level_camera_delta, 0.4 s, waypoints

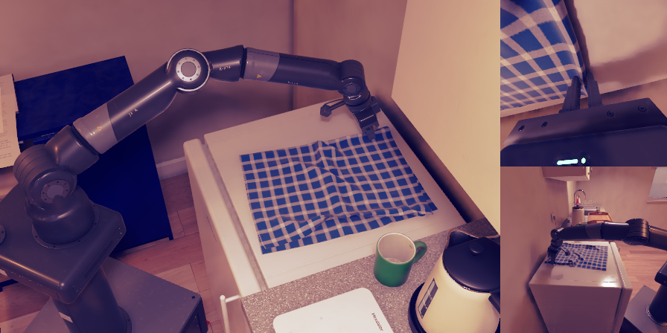R 277 1171 1188, 32 94 7, -24 1 97, 14. Camera 2038, -3 74 68, 100 5 0

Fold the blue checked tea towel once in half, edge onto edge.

R497500509500500500492
